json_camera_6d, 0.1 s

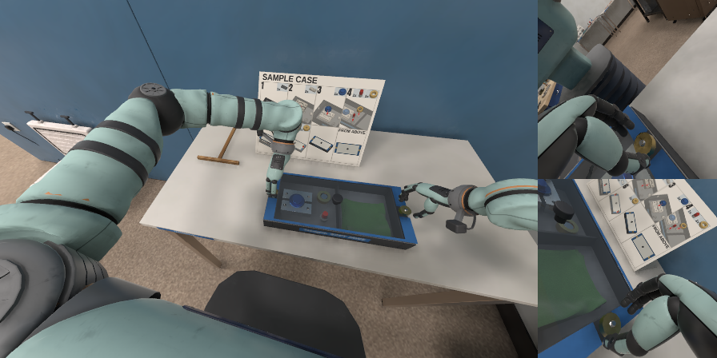R 396 77 502, 3 60 80, -23 -77 59, 39, tips 13 14 105, 18 66 106, 3 66 105. L 15 23 551, 2 60 80, 24 -78 57, 35, tips 13 -16 105, 18 -64 106, 3 -64 106. Base. Head 14 49. Camera 1400, -2 -59 -80
{"right": {"position": [0.396, 0.077, 0.502], "rotation": [-0.972, 0.203, -0.117, -0.232, -0.773, 0.590], "gripper": 0.039, "thumb": [0.013, 0.014, 0.105], "index": [0.018, 0.066, 0.106], "middle": [0.003, 0.066, 0.105]}, "left": {"position": [0.015, 0.023, 0.551], "rotation": [-0.970, -0.184, 0.158, 0.242, -0.782, 0.575], "gripper": 0.035, "thumb": [0.013, -0.016, 0.105], "index": [0.018, -0.064, 0.106], "middle": [0.003, -0.064, 0.106]}, "base": [0.000, 0.000, 0.000], "head": [0.249, 0.849]}

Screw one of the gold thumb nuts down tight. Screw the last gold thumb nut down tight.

{"right": {"position": [0.396, 0.078, 0.502], "rotation": [-0.971, 0.206, -0.120, -0.237, -0.772, 0.590], "gripper": 0.046, "thumb": [0.013, 0.010, 0.105], "index": [0.018, 0.068, 0.106], "middle": [0.003, 0.069, 0.105]}, "left": {"position": [0.015, 0.023, 0.551], "rotation": [-0.970, -0.185, 0.161, 0.244, -0.781, 0.574], "gripper": 0.046, "thumb": [0.013, -0.011, 0.105], "index": [0.018, -0.068, 0.106], "middle": [0.003, -0.068, 0.105]}, "base": [0.000, 0.000, 0.000], "head": [0.249, 0.849]}
